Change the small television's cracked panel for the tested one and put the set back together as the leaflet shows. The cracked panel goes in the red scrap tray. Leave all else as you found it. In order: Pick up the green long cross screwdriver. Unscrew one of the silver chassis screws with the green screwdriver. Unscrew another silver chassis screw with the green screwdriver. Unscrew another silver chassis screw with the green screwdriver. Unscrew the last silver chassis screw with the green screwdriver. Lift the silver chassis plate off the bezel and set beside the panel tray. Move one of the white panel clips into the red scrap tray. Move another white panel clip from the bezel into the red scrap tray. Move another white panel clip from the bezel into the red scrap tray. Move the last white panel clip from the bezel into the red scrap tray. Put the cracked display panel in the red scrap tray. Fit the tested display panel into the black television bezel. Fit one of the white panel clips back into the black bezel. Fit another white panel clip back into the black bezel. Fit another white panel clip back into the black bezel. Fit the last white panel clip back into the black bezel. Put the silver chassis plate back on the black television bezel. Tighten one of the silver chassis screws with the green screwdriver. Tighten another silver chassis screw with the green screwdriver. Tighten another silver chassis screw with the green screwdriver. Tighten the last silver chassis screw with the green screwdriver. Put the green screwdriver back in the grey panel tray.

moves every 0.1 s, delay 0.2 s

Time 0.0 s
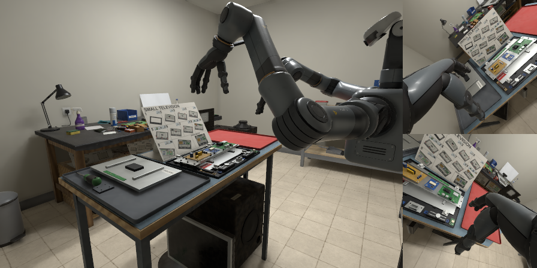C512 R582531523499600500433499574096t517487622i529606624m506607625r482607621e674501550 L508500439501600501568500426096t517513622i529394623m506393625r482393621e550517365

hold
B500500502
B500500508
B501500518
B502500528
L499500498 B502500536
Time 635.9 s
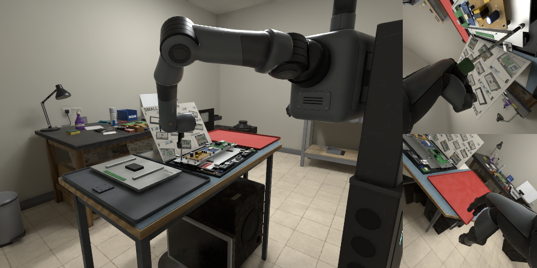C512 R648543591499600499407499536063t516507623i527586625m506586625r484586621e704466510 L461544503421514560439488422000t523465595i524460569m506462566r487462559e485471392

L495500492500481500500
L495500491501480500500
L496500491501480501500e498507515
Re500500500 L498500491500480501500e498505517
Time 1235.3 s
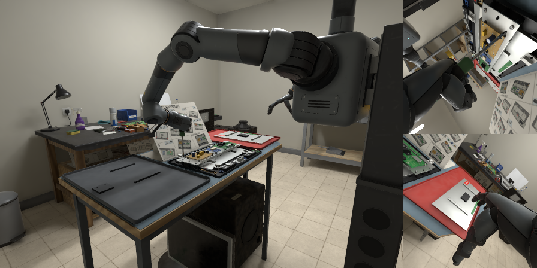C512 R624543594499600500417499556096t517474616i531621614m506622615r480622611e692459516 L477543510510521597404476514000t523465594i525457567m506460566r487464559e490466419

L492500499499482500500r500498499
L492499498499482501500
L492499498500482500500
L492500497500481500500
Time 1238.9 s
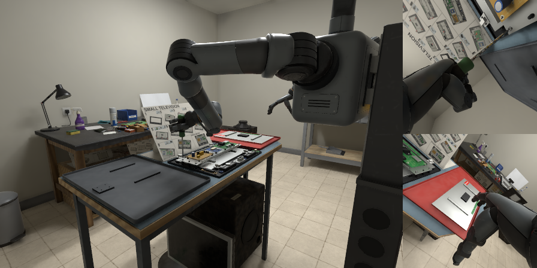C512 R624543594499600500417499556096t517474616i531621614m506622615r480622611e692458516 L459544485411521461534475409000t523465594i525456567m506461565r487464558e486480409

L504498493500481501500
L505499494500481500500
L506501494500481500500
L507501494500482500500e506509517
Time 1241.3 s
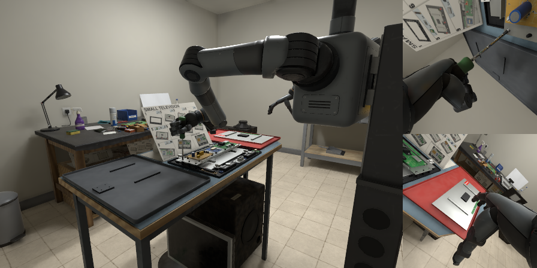C512 R625543594499600500417499556096t517474616i531621614m506622615r480622611e693459516 L467546477452520415582476448000t523465594i525456567m506461565r487464558e494480432

Lr500494503
Lm500498496r500495502
Lm500499494r500496501
hold
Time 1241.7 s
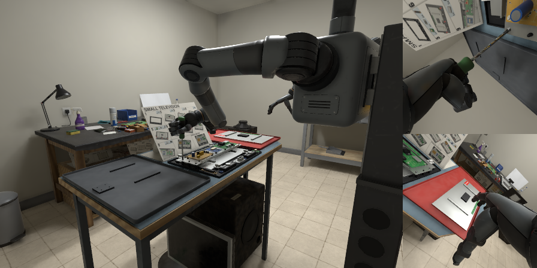C512 R624543594499600500417499556096t517474616i531621614m506622615r480622611e693459516 L467546477452520415582477448000t523464594i525455568m506459567r487461560e494480432

hold
L500502501499502499500m500501498r500502499e501495504
Re499498501 L499502502499504499500m500501496r500503497e502491504
L498502503499506500500m500501495r500504496e502490503
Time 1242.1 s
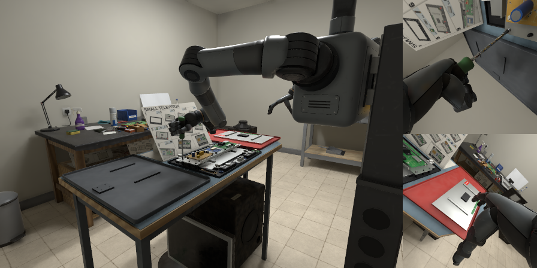C512 R624543594499600500417499556096t517474616i531621614m506622615r480622611e693459516 L467546477452520415582477448000t523464594i525456568m506459567r487461560e494480432

L497502502500507500500m500500494r500504496
L496501501500508500500m500499494r500502497
L496501503499510500500r500499498
L496501504499511501500
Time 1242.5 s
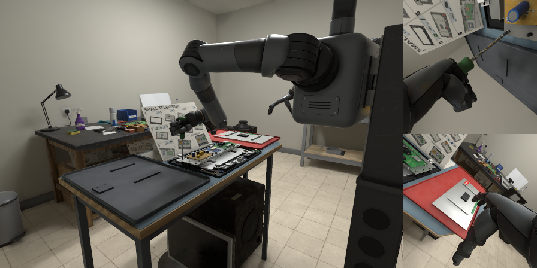C512 R625543594499600500417499556096t517474616i531621614m506622615r480622611e693460516 L466546478444521420577476441000t523465594i525457567m506461565r487465558e494476432

L496502503500512501500
L496502504500513500500m500498500r500497502
L495502505499515500500m500496500r500495503
L494503507499517501500r500494503
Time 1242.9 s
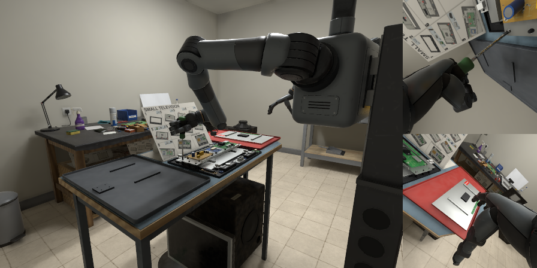C512 R624543594499600500417499556096t517474616i531621614m506622615r480622611e693459516 L463546480431521430566476428000t523465594i525457567m506461565r487465558e493474429

L496503508500519500500m500496498r500494503
L497504508500519500500m500497497
L497504508499519500500m500499494r500496501e494500482
L497504508499518500500e492505478
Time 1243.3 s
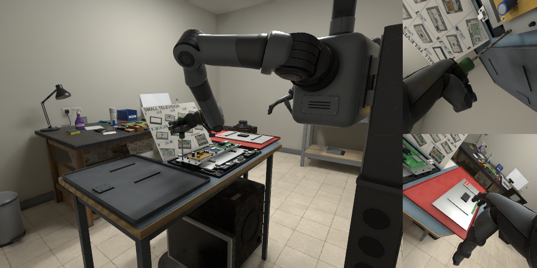C512 R624543594499600500417499556096t517474616i531621614m506622615r480622611e693459516 L460546484416520450545477414000t523464594i525456568m506458567r487462560e491470424

L499503507499517500500e493507478
L500503505499514500500m500501498r500501499
L501503503500508500500m500502496r500502498
Lm500502494r500503497
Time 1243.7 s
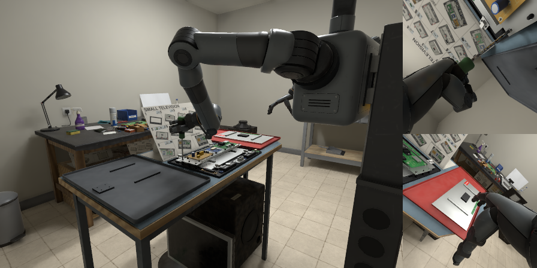C512 R624543594499600500417499556096t517474616i531621614m506622615r480622611e692458516 L458546488406520472523476406000t523464594i525456568m506459567r487461560e488471415

Lm500502493
Lm500500493r500500498
Lm500499493r500498500
L500502500500501500500
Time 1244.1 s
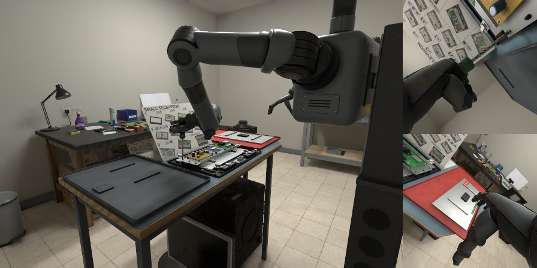C512 R624543594499600500417499556096t517474616i531621614m506622615r480622611e692458516 L459546489405520477518476405000t523465594i525457567m506462565r487465558e488471413

L499502503500506500500e498505491
L498502506500511501500e497507485
L499502507500515501500e497503482
L499502508500518500500e497503478
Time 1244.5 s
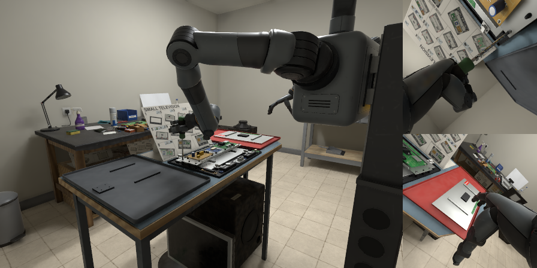C512 R624543594499600500417499556096t517474616i531621614m506622615r480622611e692458516 L458546490404521483512476404000t523465594i525457567m506462565r487464558e487471411

L499502509500519500500e498505477
L500502509500520501500
L501502509500520501500
L501502509501520501500
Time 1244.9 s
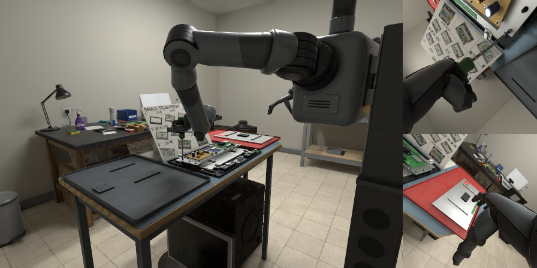C512 R624543594499600500417499556096t517474616i531621614m506622615r480622611e692459516 L458546495402520508487476404000t523465594i525457567m506462565r487464558e486472402

L502502508501520500500
L503503507500519500500
L504502506500517501500
L503502504500514501500
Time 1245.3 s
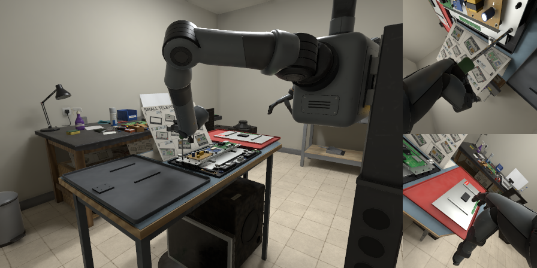C512 R624543594499600500417499556096t517474616i531621614m506622615r480622611e693459516 L459546500409520536460477412000t523465594i525456567m506462565r487464559e486472395

L501502502500509500500e500500497
hold
hold
L500502500
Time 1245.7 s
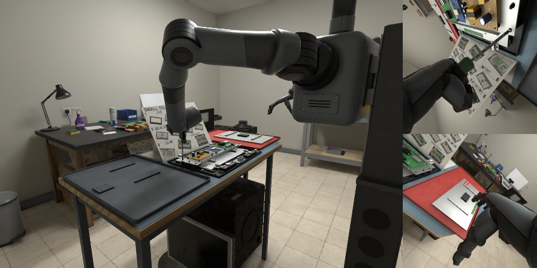C512 R624543594499600500417499556096t517474616i531621614m506622615r480622611e692459516 L460546502416520551445476420000t523465594i525456567m506462565r487464559e486472391

L500502500500501501500
L503501503501508501500
L505501505501516500500
L505502505500519500500
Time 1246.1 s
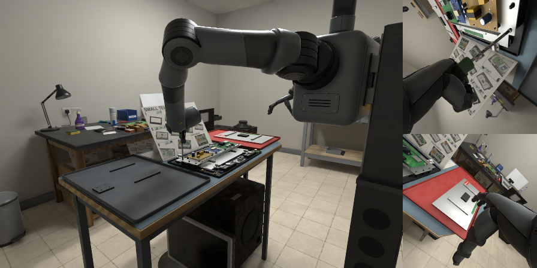C512 R624543594499600500417499556096t517474616i531621614m506622615r480622611e692458516 L461546503418520553443476421000t523465594i525456567m506462565r487464559e486472392

L505503505500518500500e501486513
L506503506500519500500
L506503506500520500500
L506503505500519500500
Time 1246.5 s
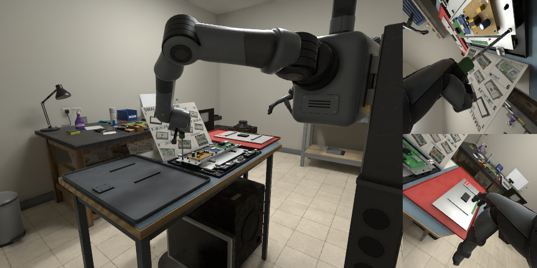C512 R624543594499600500417499556096t517474616i531621614m506622615r480622611e692459516 L464546506435519573424477439000t523465594i525456567m506462565r487464559e487470393

L507502503500519501500
L508502501500520501500
L509502501501520500500
L510502501501519500500
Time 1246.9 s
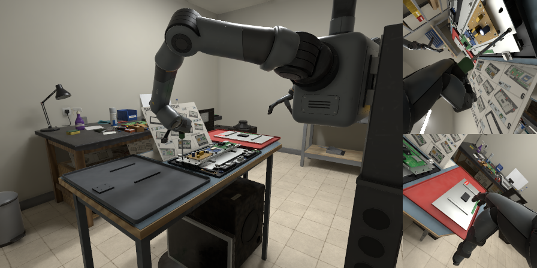C512 R624543594499600500417499556096t517474616i531621614m506622615r480622611e693459516 L468546509459520589410476464000t523465594i525456567m506462565r487464559e488463402

L509503500501518501500
L506503499501511500500
L502503499500504500500
hold
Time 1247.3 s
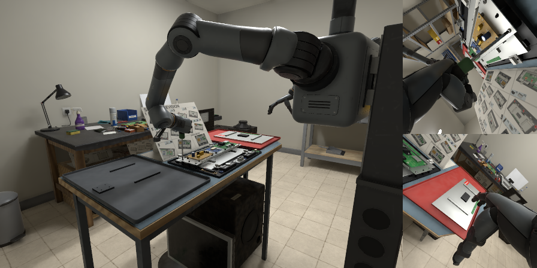C512 R625543594499600500417499556096t517474616i531621614m506622615r480622611e693459516 L473546510484520597404476489000t523465594i525456567m506462565r487464559e488463410

hold
L503502499502506500500
L505503500502512500500
L506503500501515499500
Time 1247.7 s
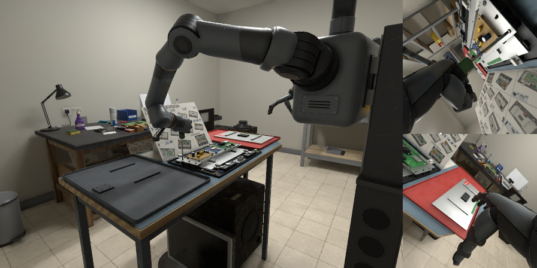C512 R625543594499600500417499556096t517474616i531621614m506622615r480622611e693459516 L473546510486521597403476492000t523465594i525456567m506462565r487464558e489464412

L509503499501518499500
L510503498501520500500
L510503497501520500500
L510503496501519499500
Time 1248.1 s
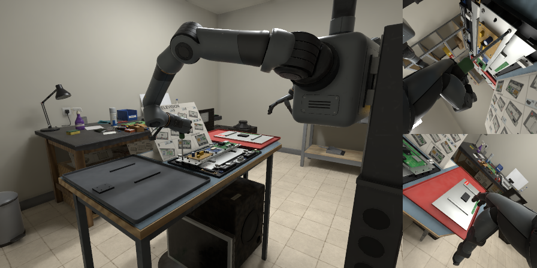C512 R624543594499600500417499556096t517474616i531621614m506622615r480622611e693459516 L477546510510520597404476515000t523465594i525456567m506462565r487464559e489467418

L509503496501519499500
L509503496502519499500
L509503496502519499500
L508503495501517499500
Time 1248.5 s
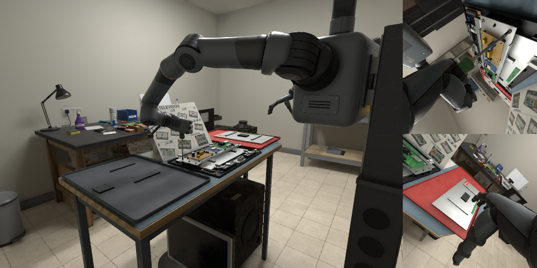C512 R625543594499600500417499556096t517474616i531621614m506622615r480622611e693459516 L483546508538521590412476542000t523465594i525456567m506462565r487464559e491473426

L506502495501514499500
L504502497502509499500
hold
hold
